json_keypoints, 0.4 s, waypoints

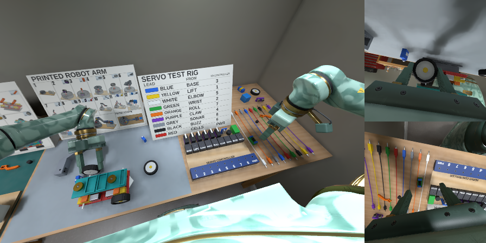R 306 -407 143, 0 0 -100, -38 92 0, 71. L 367 292 46, -81 1 -58, -1 -100 0, 56. Base. Camera 133 -18 534, 60 -15 -78, -24 -97 0
{"right": {"points": [305.7, -407.7, 263.1, 323.4, -449.4, 143.0, 288.6, -365.3, 143.2]}, "left": {"points": [464.2, 290.3, 116.1, 366.2, 253.5, 46.2, 367.2, 329.9, 46.2]}, "base": [0.0, 0.0, 0.000]}

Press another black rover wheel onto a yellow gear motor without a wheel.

{"right": {"points": [305.7, -407.6, 263.1, 323.4, -449.3, 143.1, 288.6, -365.2, 143.2]}, "left": {"points": [460.0, 290.1, 116.8, 361.9, 257.5, 47.0, 362.9, 325.4, 47.0]}, "base": [0.0, -0.1, 0.000]}
